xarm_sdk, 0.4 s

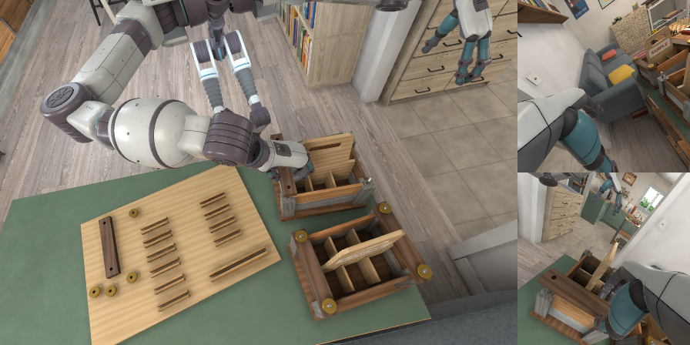R 790 -16 939, -2 2 -100, 18 98 1, 30, tips 22 33 153, 34 83 154, 9 83 154. L 679 499 1046, 0 1 -100, -100 -1 0, 119, tips 21 14 152, 30 -130 154, 6 -130 154. Camera 1088 -155 1523, -49 11 -86, 34 94 -7
right.set_servo_cartesian([789.6, -15.8, 938.9, 179.2, -1.4, 169.7])
right.set_gripper_position(212)
right.move_thumb(21.8, 32.6, 152.9)
right.move_index(33.7, 82.7, 154.5)
right.move_middle(9.1, 82.5, 154.2)
left.set_servo_cartesian([679.4, 498.6, 1045.8, -179.8, 0.3, -89.7])
left.set_gripper_position(850)
left.move_thumb(21.4, 13.5, 151.9)
left.move_index(29.9, -129.6, 153.6)
left.move_middle(5.8, -130.1, 154.5)

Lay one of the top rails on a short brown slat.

right.set_servo_cartesian([789.6, -15.8, 923.2, 179.1, -1.5, 169.9])
right.set_gripper_position(108)
right.move_thumb(25.4, 65.9, 141.4)
right.move_index(31.7, 65.8, 149.5)
right.move_middle(8.1, 65.8, 148.0)
left.set_servo_cartesian([679.5, 498.2, 1045.8, -179.8, 0.3, -89.7])
